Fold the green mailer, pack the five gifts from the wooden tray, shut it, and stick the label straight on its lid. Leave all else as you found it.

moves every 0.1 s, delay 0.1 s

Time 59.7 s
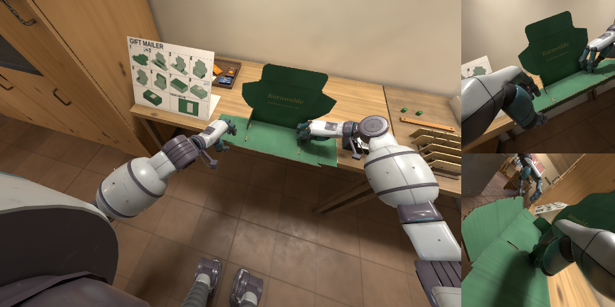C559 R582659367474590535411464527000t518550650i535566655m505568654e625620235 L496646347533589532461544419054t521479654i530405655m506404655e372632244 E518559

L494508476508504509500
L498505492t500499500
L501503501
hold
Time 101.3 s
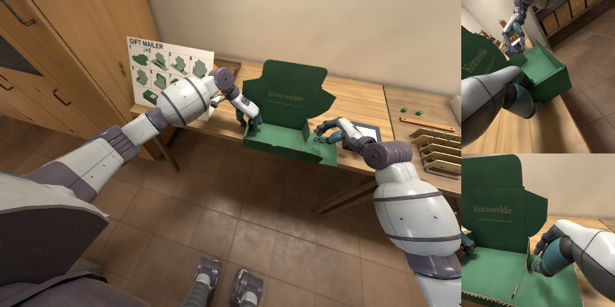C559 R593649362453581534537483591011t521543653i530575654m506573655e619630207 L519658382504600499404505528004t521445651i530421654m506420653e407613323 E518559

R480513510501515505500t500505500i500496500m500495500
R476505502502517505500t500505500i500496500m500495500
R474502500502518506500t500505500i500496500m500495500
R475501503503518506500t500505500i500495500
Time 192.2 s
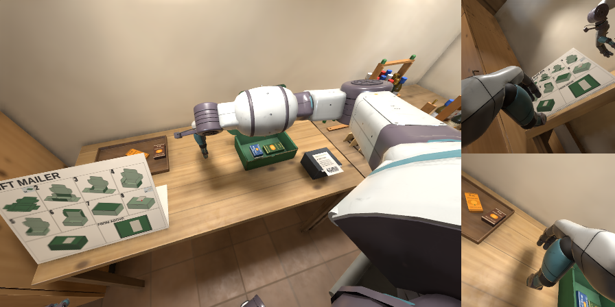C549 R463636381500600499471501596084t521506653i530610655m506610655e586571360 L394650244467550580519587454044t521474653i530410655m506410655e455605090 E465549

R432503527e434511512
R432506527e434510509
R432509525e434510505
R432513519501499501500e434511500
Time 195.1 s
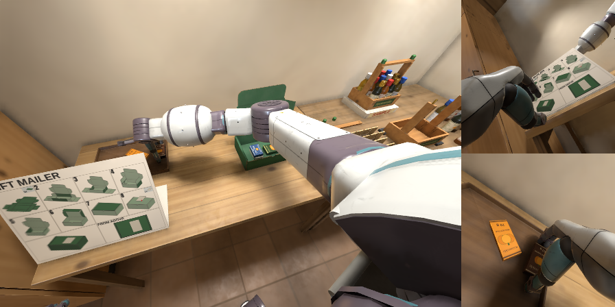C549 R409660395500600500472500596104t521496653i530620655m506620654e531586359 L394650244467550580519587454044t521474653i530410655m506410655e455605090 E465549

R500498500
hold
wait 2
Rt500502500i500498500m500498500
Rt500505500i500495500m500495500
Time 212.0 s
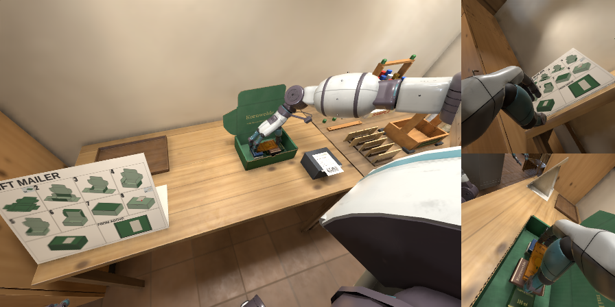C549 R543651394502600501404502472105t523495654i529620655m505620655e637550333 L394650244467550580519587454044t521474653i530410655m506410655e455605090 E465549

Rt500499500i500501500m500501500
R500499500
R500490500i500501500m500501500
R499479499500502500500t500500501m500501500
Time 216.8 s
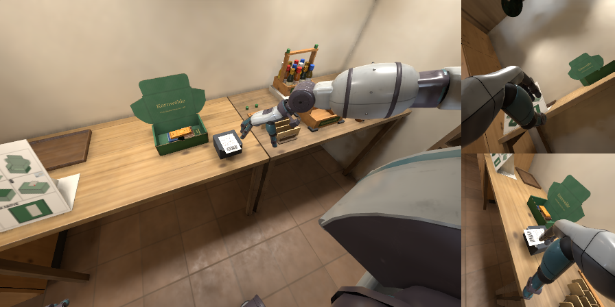C549 R530631384500600500408500540119t521486652i530630654m505630655e647538321 L393650244467550580519587454044t521474653i530410655m506410655e455605091 E465549

hold
E512498
E538494
E571489
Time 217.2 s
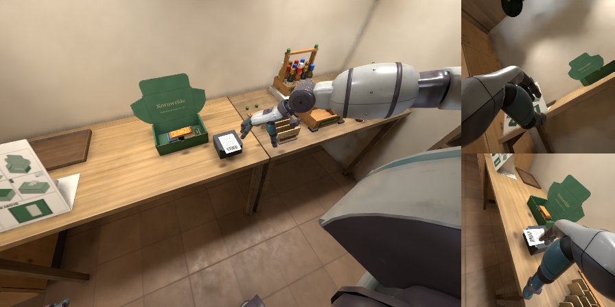C549 R533631383500600500409500542119t521486652i530630654m505630655e649538318 L394650246468550581518587453044t521474653i530410655m506410655e452605091 E466549

E596486
E601485
E583488
hold
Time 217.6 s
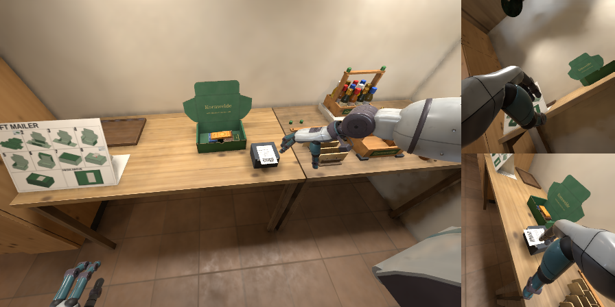C546 R585632360500600500430500571119t521486652i530630654m505630655e669539259 L405651281499550587501587450044t521474653i530410655m506410655e406606116 E487546

hold
hold
hold
hold
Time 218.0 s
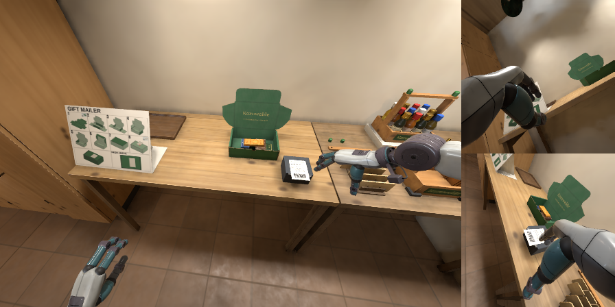C545 R600632348500600500439500579119t521486652i530630654m505630655e672540237 L413651292510550586494587450044t521474653i530410655m506410655e392606128 E494545

hold
hold
R484496510502504500500t500502501i500497501m500498500 L501496507498502501500t500498500i500502500m500501500
R468492521503508501500t500506501i500494501m500494500 L502492515496504502500m500502500
R452490531504512501500t500509501i500491501m501491500 L502487524493506502500
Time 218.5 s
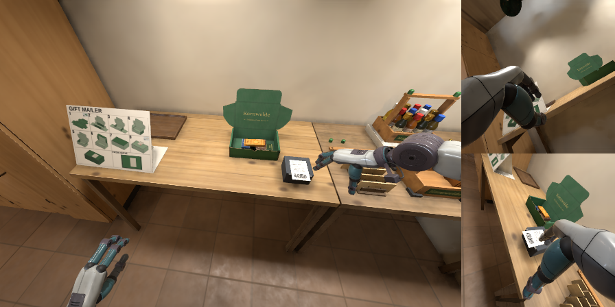C545 R594631352499600502444498583118t522488652i530626655m505627655e671542241 L413649295512552585492585449041t521473653i530411655m506411655e388606131 E494545

R446491536505514501500t500511501i500491500m500490500 L502486528491507502500
R442492538507515502500t500511501i500491500m500490500 L503483531491508503500
R443494538507515502500i500490500m500490500 L503482532491509504500
R443497538507515501500i500490500m500489500 L504481533491509504500
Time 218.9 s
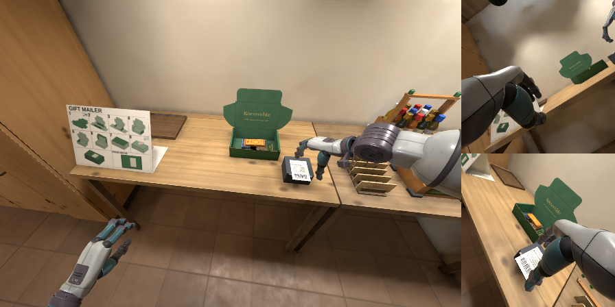C545 R573628367498600509462491592090t522503655i529613655m506614655e666555260 L415644307518563576482578440040t521472653i530412655m506412655e374605143 E494545

R442500539507515501500t500501498i500490500m500489500e468540559 L504481533490509504500
R442503540507515501500t500504499i500490500m500489500e462539560 L504482533490508503500
R442504540507515501500t500508500i500489500m500489500 L504481533490508503500
R443506540507515501500t500510500i500489500m500489500 L504482533491509503500
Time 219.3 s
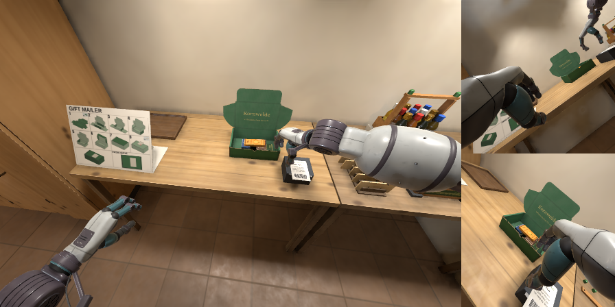C545 R550628384499598518482482597072t522507653i529599655m506599655e651571283 L417637319523574564471568432040t521472653i530412655m506412655e356600162 E494545

R443506538507514501500t500511500i500489500m500490500 L505481533491509503500
R448507535506513501500t500510500i500490500m500490500e446535546 L504483532491509503500
R452510531506512501500t500510500i500490500m500490500e448529539 L504484530492508503500
R460512525505510500500t500510500m500494500 L504486525493507503500
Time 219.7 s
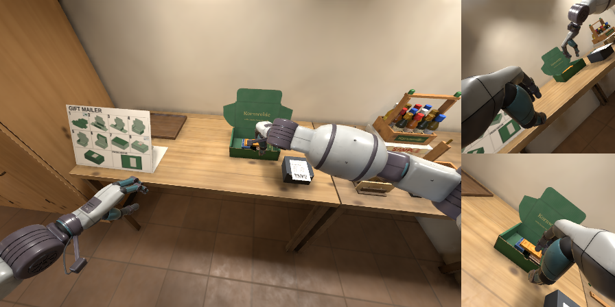C545 R530631399501597525501475597046t522520654i529586655m506586655e630585302 L419630332526582551459557429040t521472653i530412655m506412655e338584188 E494545

R467513518504507500500t500511500i500495500m500495500 L504488520495505502500e482468541
R473514514503505500500t500511500 L503490516495505501500e488476533
R475515513503505500500t500503499i500496499m500497499 L503491515496504501500e491481529
R472519513502505500500t501511497i500491497m500495498 L501492516496504502500e494487526
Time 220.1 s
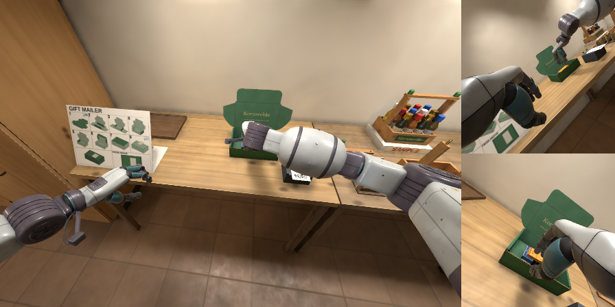C545 R517637406503596529509471595029t522532653i529580655m506581655e616593310 L421627339527587543453550428040t521472653i530412655m506412655e332573204 E494545

R473520513502504500500t500502500i501500500m500499500 L501492515496504501500e498497521
R482513509502502500500t500503500i501500500 L501494509e500501512
Rt500509498i500496499m500498499 L501498502499501500500
Rt499500500i500503500m500501500 L502498499
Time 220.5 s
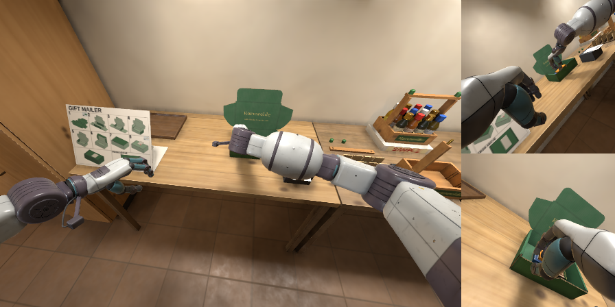C545 R510642409504595530513469594019t522538652i530576653m506579654e607597313 L421624342527588538450547427040t521472653i530412655m506412655e332572208 E494545

R501498498t499497501i500504501
Ri500506502m500503501
R500506500t500495501i500505501m500504501
R502513500
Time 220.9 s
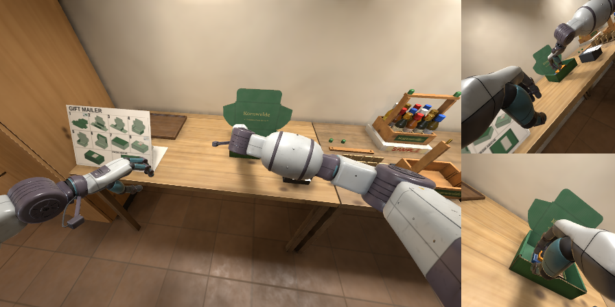C545 R510642409504595531513469594026t521535653i530582655m506581654e607597313 L421624343527588538449547428040t521472653i530412655m506412655e332573209 E494545

R503519500500499500500
R503520500m500501500
R502522500e499505496
R500521501e498505498
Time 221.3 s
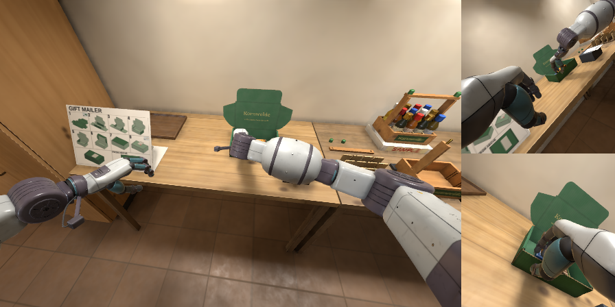C545 R511650409504595530512469594031t521533653i530584655m506584655e607600311 L421624343527588538449547428040t521472653i530412655m506412655e332573209 E494545

R500515502
hold
hold
hold
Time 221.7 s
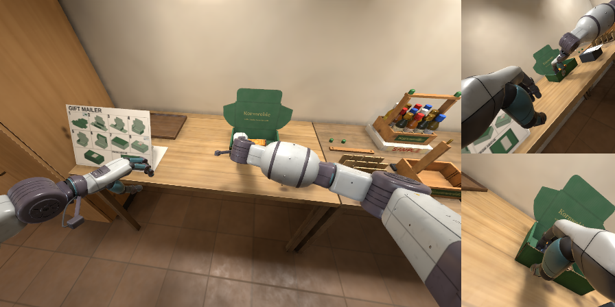C545 R511654410504595531512469594031t521533653i530584655m506584655e607601310 L421624342527588538449547428040t521472653i530412655m506412655e332573209 E494545

hold
R500501501496500501500t500503500i500497500m500497500
R499500502492500501500t500506500i500494500m500494500
R499499503490500501500i500494500
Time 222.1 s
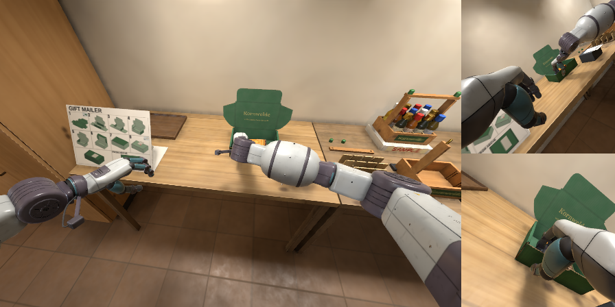C545 R511654410503597526512474596025t521535653i530581655m506581655e606601311 L421624343527588538449547428040t521472653i530412655m506412655e332573209 E494545

R500499502490500501500t500505500i500494500m500494500
R501499502491500501500t500504500i500494500m500494500
R501499501493500501500t500504500i500494500m500494500
R500499501495500501500t500505500i500493500m500494500
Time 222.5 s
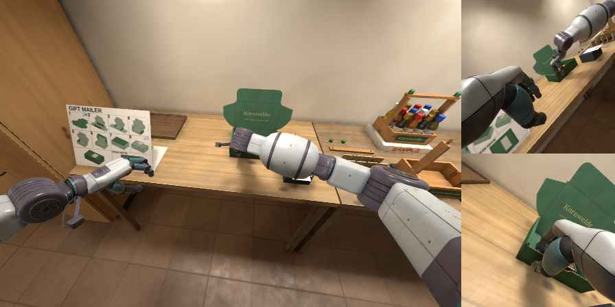C545 R511654410502599514513486598012t522541653i530573655m506573655e605598313 L421624343527588538449547428040t521472653i530412655m506412655e332573209 E494545

R499499500498500500500t500505500i500493500m500494500
R497499498t500505500i500493500m500494500
R494500494500499500500t500505500i500495499m500495499
R490500489500498500500t500505500i500498499m500499499e499500500
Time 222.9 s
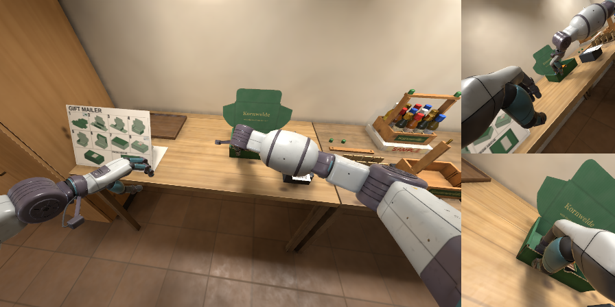C545 R510654409501599512512488599000t522546654i530566656m505567655e604598314 L421624342527588538449547428040t521472653i530412655m506412655e332573209 E494545

R485500485500498500500t501510497i499491497m501496498e497500501
R480500481500497500500t502519492i499484494m501492496
R476500478500497500500t503526488i499478490m501488494
R473500475500496500500i499480491
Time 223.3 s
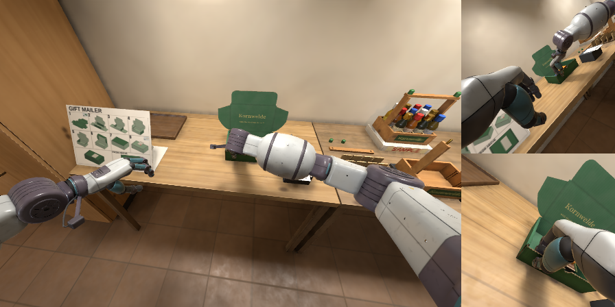C545 R503654402501599512508488599000t521548653i528565655m506566654e602600314 L421624343527588538449547427040t521472653i530412655m506412655e332573209 E494545

R472500473500496500500t504528489i501480492m500490496
R470499471500496500500i501480492e489505502
R468499470500496500500t501528488i494481492m501492496e487505503
R467500470499495500500e485506503
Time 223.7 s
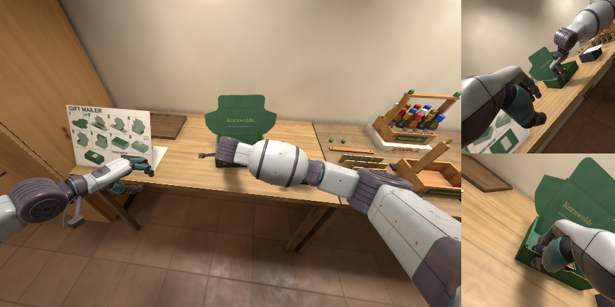C545 R491654391500599513503487599000t524546654i538562655m506565655e598603315 L421624343527588538449547428040t521472653i530412655m506412655e332573209 E494545

R468500469499495500500e485508502
R469500470500495500500e484508502
R470500471500495500500e484508502
R472500474499496500500t502529488i490483491m500490495e484507502
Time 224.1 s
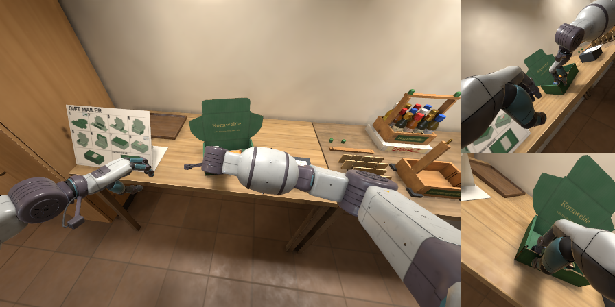C545 R478654379500599513497487599000t523546653i538562655m507565655e591606315 L421624343527588538449547427040t521472653i530412655m506412655e332573209 E494545

R475500476499496500500e485506501
R478500479500496500500e487505501
R482500483500497500500t504529488i490481491e489504501
R487500488
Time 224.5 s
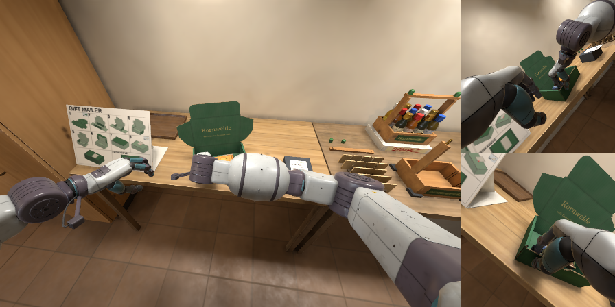C545 R470654371500599513493487599000t522547653i537562654m506566655e586608316 L421624343527588538449547427040t521472653i530412655m506412655e332573209 E494545

R491500492
R497500496500499500500t507530488i495481491
hold
hold
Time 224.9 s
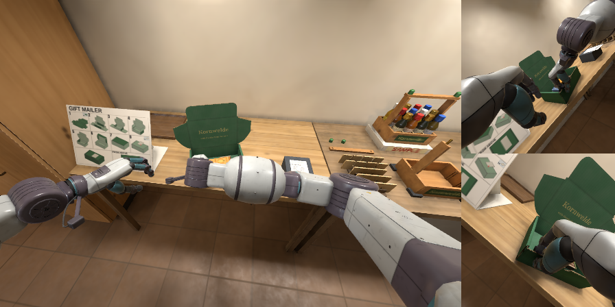C545 R467654369499599513491487599000t521547653i534563655m506566655e584609316 L421624343527588538449547428040t521472653i530412655m506412655e332573209 E494545

R500500500
hold
Rt504515495i496490496m500495498 L500499503502503501500
Rt500501500i499500500m500499500 L501498510505508503500
Rt500499500i501500500m500501500 L501496516508512506500
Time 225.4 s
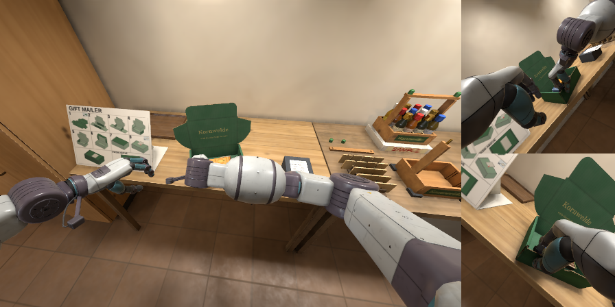C545 R467654369499599513491487599000t521546653i533564655m506566655e584609316 L421624343527588539447548430040t521472653i530412655m506412655e331571211 E494545

R500500500i501500500 L500497519509513507500
Rt501500499i501500499m500501499 L501496518510514506500e510532510
R500493499t501500499i500501499 L502495520511516506500e517549511
R500481499t501496500i501508501m500505500 L502494523513518508500
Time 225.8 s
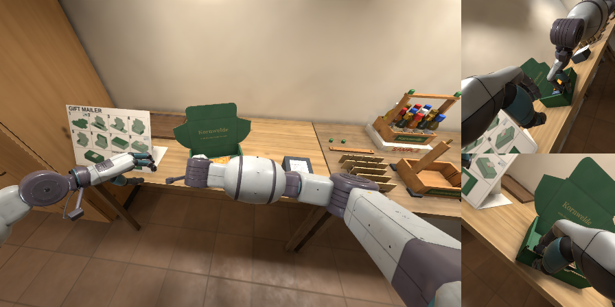C545 R467654369499599512491488599001t521544653i534565655m506567655e584609316 L422623350527585545433550445040t521472653i530412655m506412655e333577215 E494545

R505465499500500502500t500492500i499512500m500510500 L501493527515520509500
R515454500499500504500t500490500i499514500m500511500e519483505 L501494528515521510500
R530452508500501509500t500490500i498511499m500511500e538480498 L502494529515522510500
R545458521500502514500t500490500i497510500m500510500e556482487 L503493529515522510500
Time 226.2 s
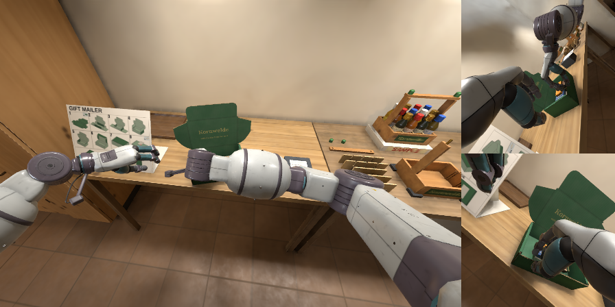C545 R471639368495599512492487599023t521536653i533578655m506578655e592603317 L423619362532578554415548481040t521472653i530412655m506412655e345600228 E494545

R557466530500503518500t500490500i497510500m500510500e568485475 L503494528515521510500
R561468534500503520500t500489500i498510500m500510500e570484469 L503494529515521511500
R561467535500502520500i499508500m500508500e566481466 L502493529515521511500
R560468535500502520500t500496500e560480465 L500494529514521511500
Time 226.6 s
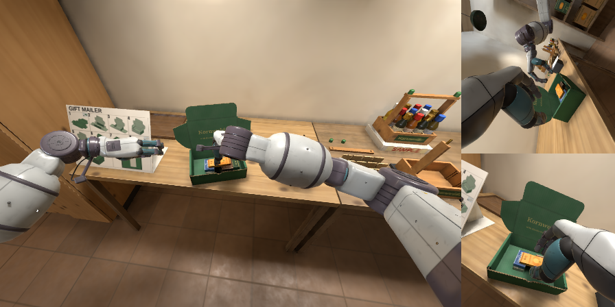C545 R489626378475596514498485599045t521525653i530590655m506590655e612598309 L424617372539571559409539513040t521472653i530412655m506412655e351606241 E494545

R557468536500503521500t500499500e552480467 L500495529514521511500
R553465539501503522500e543481471 L500494530514521511500
R542461545501503523500t500501500e529485480 L502495531514521511500
R528457550501503525500e512492492 L504496533514520511500
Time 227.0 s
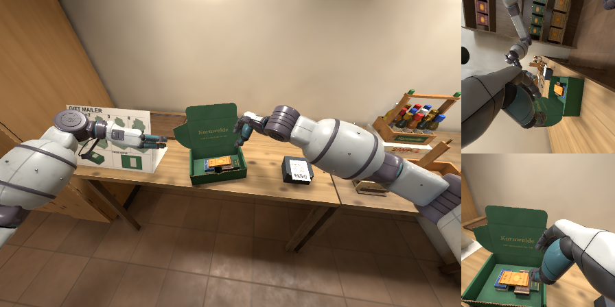C545 R512610395447583516506485599053t521521653i530594655m506594655e635588295 L425613385549562561416517551040t521472653i530412655m506412655e361605265 E494545

R513458553501503525500e497499504 L509503535512516509500
R502462554501504525500e486505512 L516513537507510506500
R490476545501503520500 L521519534503504504500
R479496530501502512500 L522520529
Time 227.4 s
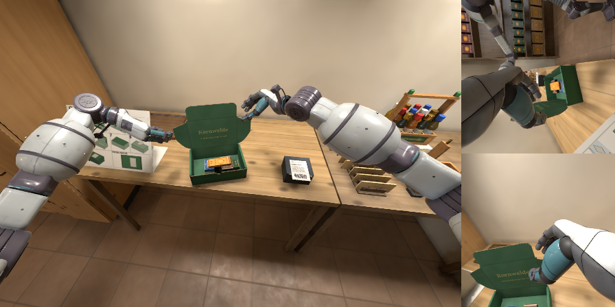C545 R516593415423561519514488598052t521522653i530594655m506594655e631588299 L430615399556558558427501569040t521472653i530412655m506412655e372602282 E494545

R471513516 L519519522
R469519509 L515517517
R476515505 L509511511
R488509502 L504507505
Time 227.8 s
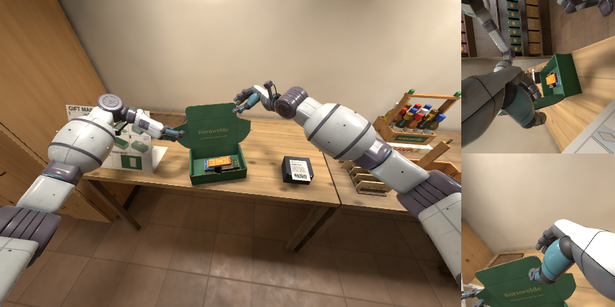C545 R505597422420556519516489598052t521522653i530594655m506594655e621595304 L438622408556559559427500569040t521472653i530412655m506412655e379603289 E494545

hold
hold
L500500499500500500500
Rt500502500i500498500m500498500
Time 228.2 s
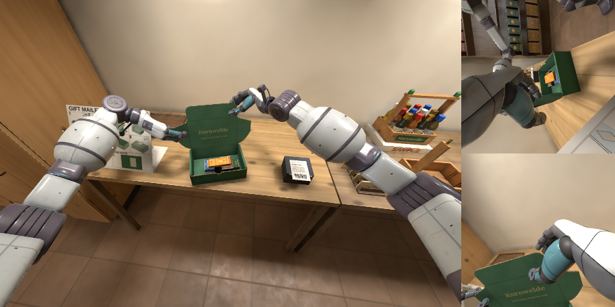C545 R504598423420556520516488598052t521522653i530594655m506594655e621596304 L438623409555559559427500568040t521472653i530412655m506412655e379603289 E494545

R499500499502502500500t500505500i500495500m500495500
R499500498504503499500i500495500m500495500
R499500497504502499500t500504500i500495500m500495500
Rt500504500i500495500m500495500
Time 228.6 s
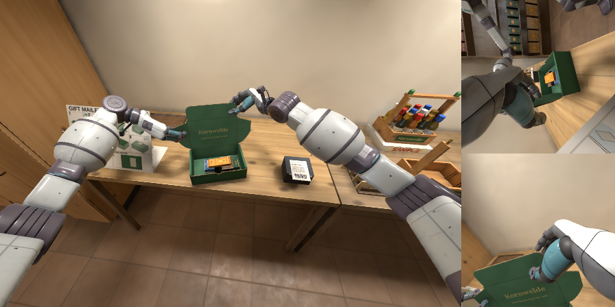C545 R504598422421556524519485597043t521526653i530589655m506590655e620599302 L438623408555559559427500568040t521472653i530412655m506412655e379603289 E494545

R500500500501500500500i500495500m500495500
R500501501501499500500t500504500i500495500m500495500
R500501500502499500500t500504500i500495500m500495500
Rt500504500i500494500m500495500
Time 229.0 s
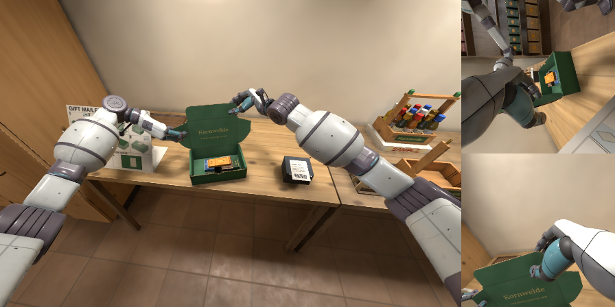C545 R504598422421556524518483597033t522530653i530583655m506583655e620599302 L438623408555559559427500568040t521472653i530412655m506412655e379603289 E494545

R500499499502499500500t500504500i500494500m500495500
R500499499503498499500t500504500i500494500m500495500
R501501497511493498500t500505500i500494500m500494500
R502501494519487497500t500505500i500494500m500494500e517488494
